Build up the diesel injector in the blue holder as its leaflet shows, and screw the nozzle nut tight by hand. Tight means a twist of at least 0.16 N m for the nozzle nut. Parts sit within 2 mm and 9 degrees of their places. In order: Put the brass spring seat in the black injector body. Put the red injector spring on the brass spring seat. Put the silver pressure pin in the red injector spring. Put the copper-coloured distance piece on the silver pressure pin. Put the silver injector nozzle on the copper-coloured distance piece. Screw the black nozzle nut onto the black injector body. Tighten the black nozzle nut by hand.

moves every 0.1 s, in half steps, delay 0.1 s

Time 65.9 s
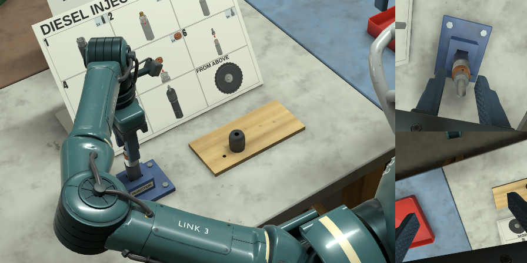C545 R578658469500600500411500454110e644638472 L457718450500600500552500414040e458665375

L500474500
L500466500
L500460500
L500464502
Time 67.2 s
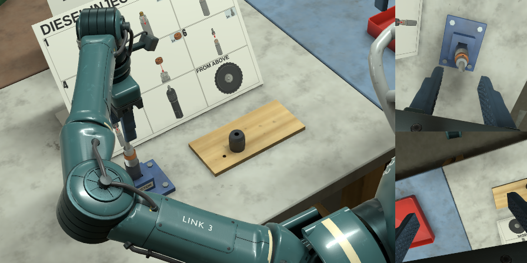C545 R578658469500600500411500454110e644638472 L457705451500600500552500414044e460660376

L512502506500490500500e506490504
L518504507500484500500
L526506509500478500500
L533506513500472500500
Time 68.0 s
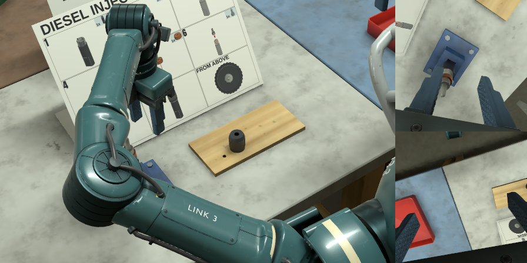C545 R578658469500600500411500454110e644638472 L468707455500600500578500437044e462657380

L539506517500464500500
L539508519500464500500e515482519
L537510517500466500500
L537508517500466500500
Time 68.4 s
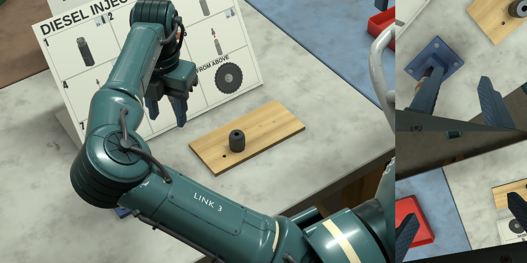C545 R578658469500600500411500454110e644638472 L477709459500600500592500461044e465654385

L539506517500464498500
L539506519500464500500
L537508517500464500500
L539508517502464500500
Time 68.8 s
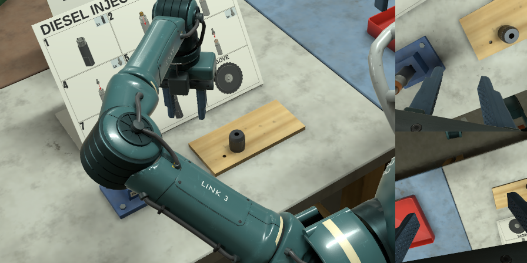C545 R578658469500600500411500454110e644638472 L485710463500600499599500487044e468651390

L539508519502466500500
L539506519500466500500e525484525
L539506517500464500500e527482525
L539508517500464500500
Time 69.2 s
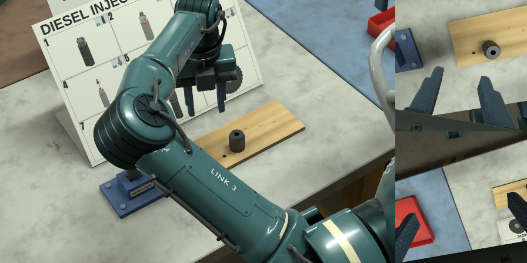C545 R578658469500600500411500454110e644638472 L494712467500600500599500515044e472649395

L537512515500466500500
L533516517500464500500
L531518515500464498500e513502522
L529524513502466498500e505512522
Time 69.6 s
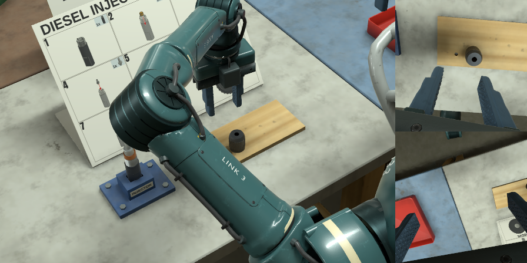C545 R578658469500600500411500454110e644638472 L502715471500600499591501542044e478646401

L522532511500466500500e505512520
L514542507500464500500e505510520
L508548504500464500500e497518516
L504548502500470500500e491526514
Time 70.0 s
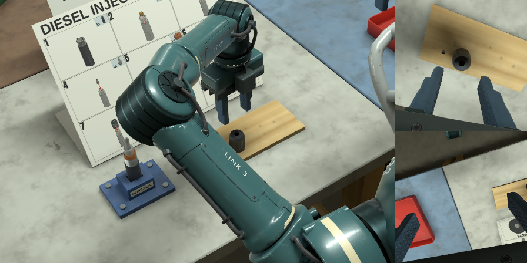C545 R578658469500600500411500454110e644638472 L506723473500600500576500565044e479649405

L502542502500476500500e492520510
L500530500500482500500
L500520498500488500500
hold
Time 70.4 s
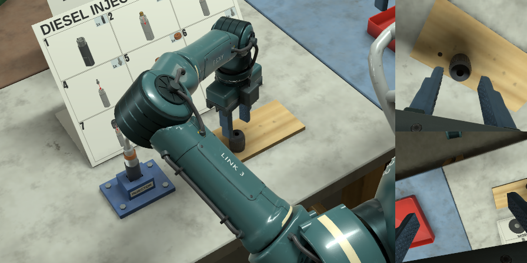C545 R578658469500600500411500454110e644638472 L507731473500600499564500577044e478653408

L500504500
hold
hold
L500502500500500500496
L500506500
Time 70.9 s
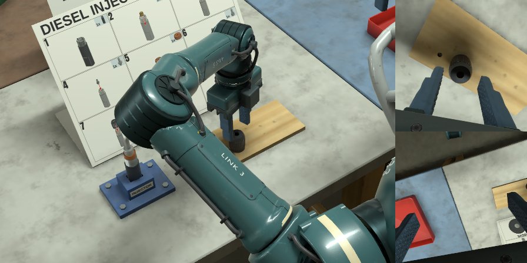C545 R578658469500600500411500454110e644638472 L507732473500600499563500578044e478653408

L500512500
L500514500
L500518498
L500520498e490516502
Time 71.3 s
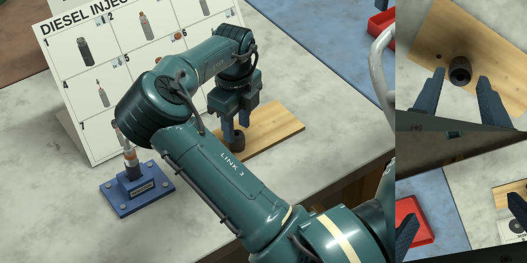C545 R578658469500600500411500454110e644638472 L507734473500600500563500578040e477654409

L500522498e486522505
L500522500e488522504
L500520500
L498516500
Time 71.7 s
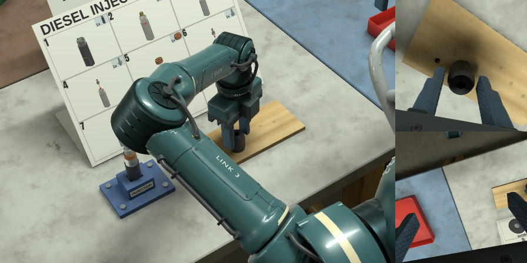C545 R578658469500600500411500454110e644638472 L507740473500600499563500578040e475659410

L498512500
L500508500
L500504500
hold
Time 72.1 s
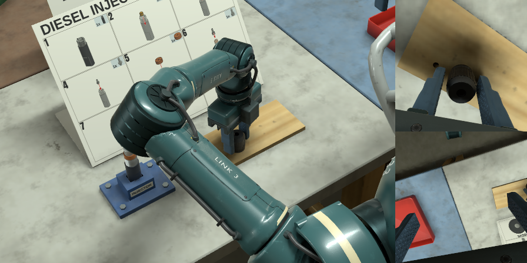C545 R578658469500600500411500454110e644638472 L506742473500600499563500578040e475660410

hold
L500500500500500500497
L500500500500500500497
L502500500500500500495
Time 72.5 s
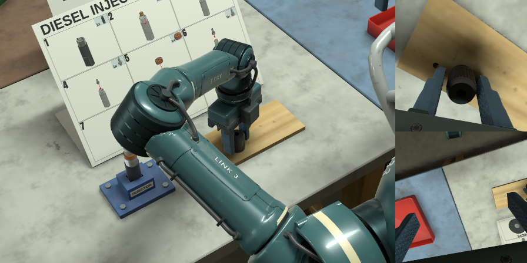C545 R578658469500600500411500454110e644638472 L506742473500600499563500578037e475660411

hold
L500500500502500500495
hold
L500500500500500500495
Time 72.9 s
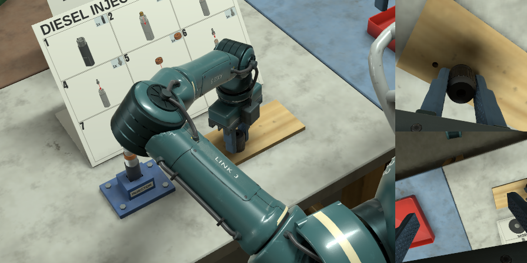C545 R578658469500600500411500454110e644638472 L507742473500600500563500578030e475659410

hold
hold
hold
L500488500500498500500
L500476500500496500500
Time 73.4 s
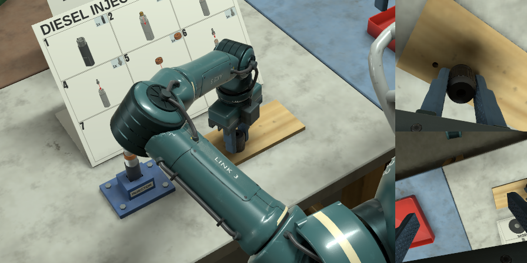C545 R578658469500600500411500454110e644638472 L507742473500600500563500578030e475660410

L500462498500492500500
L500450498500490500500
L502436500500488500500
L500428500500484500500
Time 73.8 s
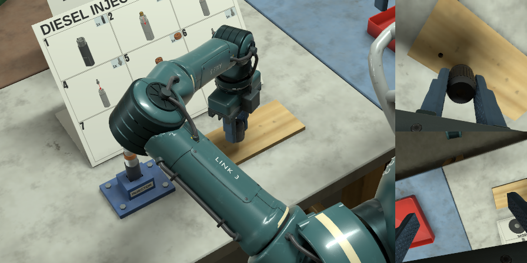C545 R578658469500600500411500454110e644638472 L507730473500600500557500582030e475655407

L492428496500478500500
L484432493500472500500
L476450489498468500500
L469468487498464500500
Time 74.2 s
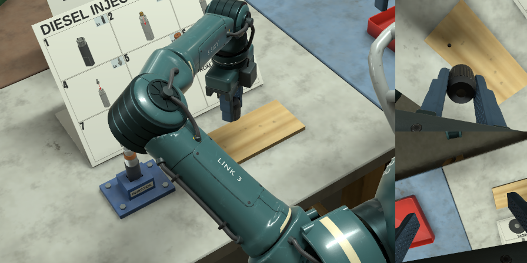C545 R578658469500600500411500454110e644638472 L504717471500600500542500591030e476650403

L465478485500464500500
L465480483500464500500
L465482483500464500500
L465484487500464500500e485504479
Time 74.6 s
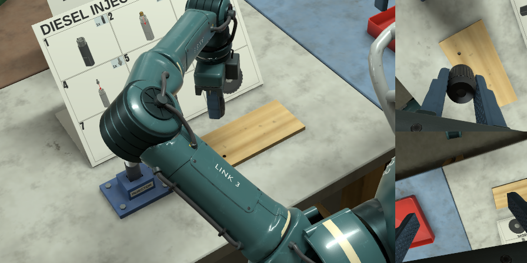C545 R578658469500600500411500454110e644638472 L497712468501600500514500599030e474648397

L465484485500464502500e483508481
L465486485500466502500e485508481
L467484485500466500500e483510481
L467482485500464500500e487506480
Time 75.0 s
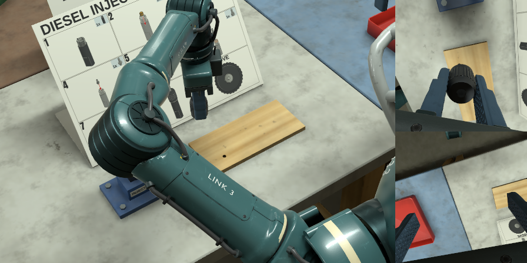C545 R578658469500600500411500454110e644638472 L488708464500600500484500599030e470650391

L465482485498464500500
L463482485500464500500
L463482485500464500500e487508480
L465482485500464500500e485512483
